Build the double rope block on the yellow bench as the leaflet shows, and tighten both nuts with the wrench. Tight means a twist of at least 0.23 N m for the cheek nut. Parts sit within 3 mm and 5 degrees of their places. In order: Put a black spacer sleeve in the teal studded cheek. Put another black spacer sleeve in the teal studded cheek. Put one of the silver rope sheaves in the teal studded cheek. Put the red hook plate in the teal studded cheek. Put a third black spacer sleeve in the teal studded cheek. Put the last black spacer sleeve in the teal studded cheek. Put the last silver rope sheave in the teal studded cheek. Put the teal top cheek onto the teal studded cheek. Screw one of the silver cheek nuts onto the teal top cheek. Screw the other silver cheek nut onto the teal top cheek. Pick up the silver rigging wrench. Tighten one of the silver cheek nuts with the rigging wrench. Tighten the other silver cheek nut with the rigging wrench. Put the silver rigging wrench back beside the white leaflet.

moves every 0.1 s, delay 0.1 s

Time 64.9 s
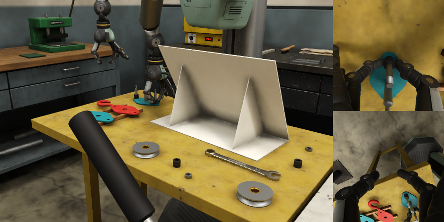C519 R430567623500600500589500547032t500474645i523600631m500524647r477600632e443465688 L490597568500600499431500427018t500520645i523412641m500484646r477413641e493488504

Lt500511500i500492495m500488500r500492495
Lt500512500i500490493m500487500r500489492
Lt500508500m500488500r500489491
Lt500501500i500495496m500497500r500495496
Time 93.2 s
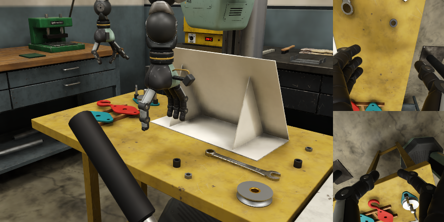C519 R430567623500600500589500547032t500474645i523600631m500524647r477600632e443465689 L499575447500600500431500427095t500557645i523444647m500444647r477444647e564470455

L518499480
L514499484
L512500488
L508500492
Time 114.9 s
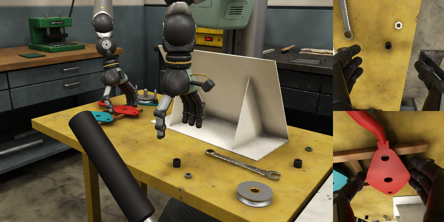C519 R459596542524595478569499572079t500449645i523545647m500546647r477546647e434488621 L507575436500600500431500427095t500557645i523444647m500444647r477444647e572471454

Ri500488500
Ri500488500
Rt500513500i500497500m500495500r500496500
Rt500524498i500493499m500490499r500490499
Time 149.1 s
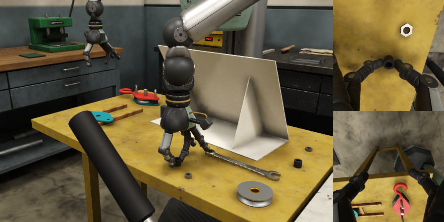C519 R423567614500600500568500573072t500454645i523603629m500544647r477602629e438467680 L507598437500600499431499427016t500518644i523404635m500484646r477405636e567483454

hold
hold
hold
hold
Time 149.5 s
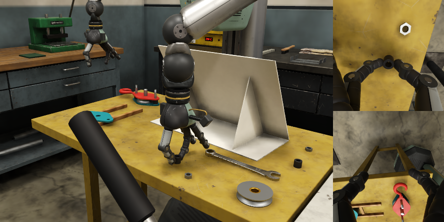C519 R423567614500600500568500573072t500454645i523603629m500544647r477602629e438467680 L507596437500600499431499427016t500518645i523404635m500484647r477404635e567482454

L501495501
L501490501
L501484501
L501480501
L500475501
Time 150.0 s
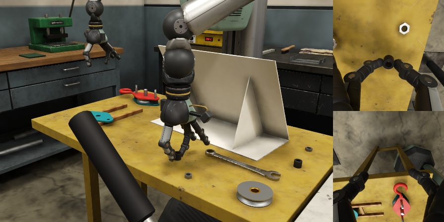C519 R423567614500600500568500573072t500454645i523603629m500544647r477602629e438467680 L508592437500600499431499427016t500518645i523404635m500484647r477404635e569481454

L499472503
L493471510501500499500
L486472518
L479478525e483489501
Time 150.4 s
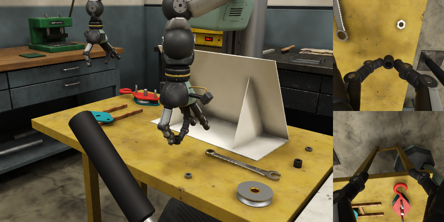C519 R423567614500600500568500573072t500454645i523603629m500544647r477602629e438467680 L506581438500600500431500427016t500518645i523404635m500484647r477404635e571477454

L477488530
L476494532
L477497532
L477497531
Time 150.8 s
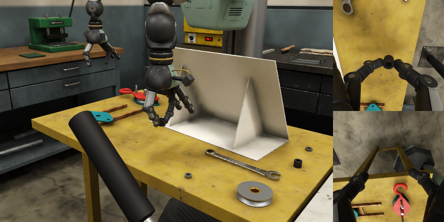C519 R423567614500600500568500573072t500454645i523603629m500544647r477602629e438467680 L496575450500600500431500427016t500518645i523404635m500484647r477404635e564474455

L477497530
L477497530e471496506
L475497530
L475498531
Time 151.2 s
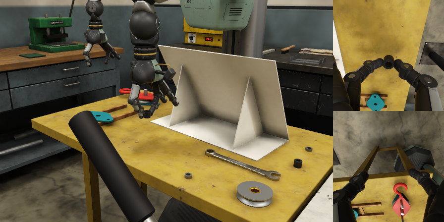C519 R423567614500600500568500573072t500454645i523603629m500544647r477602629e438467680 L485574464500600500431500427016t500518645i523404635m500484647r477404635e553473456

L476499531
L477499531
L477498531
L477498530e469498514
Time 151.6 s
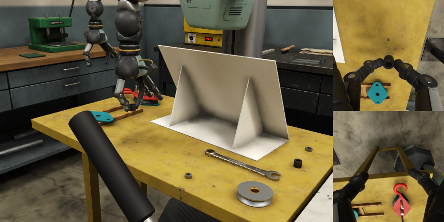C519 R423567614500600500568500573072t500454645i523603629m500544647r477602629e438467680 L474574477500600500431500427016t500518645i523404635m500484647r477404635e540473460

L477498530
L476498531
L478499530
L478498530
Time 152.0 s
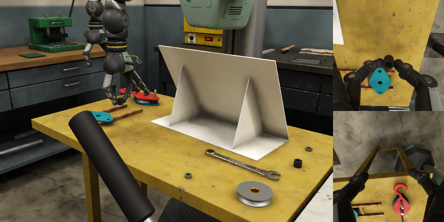C519 R423567614500600500568500573072t500454645i523603629m500544647r477602629e438467680 L463573491501600500431500427016t500518645i523404635m500484647r477404635e527473467

L478498531500500501500
L478498531e471497524
L477498531e470491528
L477498530
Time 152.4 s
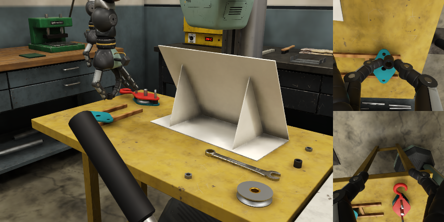C519 R423567614500600500568500573072t500454645i523603629m500544647r477602629e438467680 L453573505500600500431500427016t500518645i523404635m500484647r477404635e515473476

L476498531
L478499532
L480500534m500506497
L487499536
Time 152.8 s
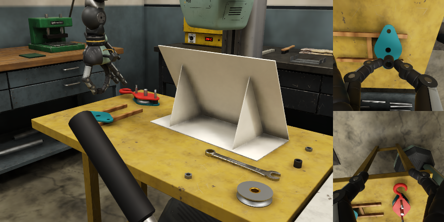C519 R423567614500600500568500573072t500454645i523603629m500544647r477602629e438467680 L442573519500600500432500427016t500518645i523404635m500484647r477404635e503472488

L494497538e484500525
L503498537
L510499536
L516499534e493494513
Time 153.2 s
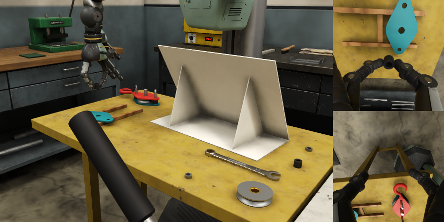C519 R423567614500600500568500573072t500454645i523603629m500544647r477602629e438467680 L438572535500600500432500427015t500518645i523404635m500485646r477404635e496473498

L520499533
L522499533e495496511
R502500500 L523500533
L522499533
